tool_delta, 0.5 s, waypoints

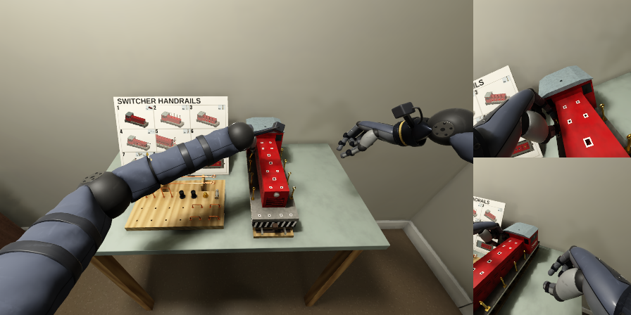R 310 362 452, -50 86 7, -2 -9 100, 4, tips 15 32 125, 16 60 125, 6 43 74, -10 40 66, -21 39 59. L 56 435 559, 25 93 26, 13 24 -96, 4, tips 15 -33 125, 16 -60 126, 6 -44 74, -10 -40 66, -21 -39 60. Base. Camera 1375, 0 65 76, 100 0 0

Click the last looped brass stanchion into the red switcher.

R500500500t500500499i500500500m500500499r500500500l500500500 L505500501500500500499t500500500i500500500m500500499r500500500l500500500 B500500500
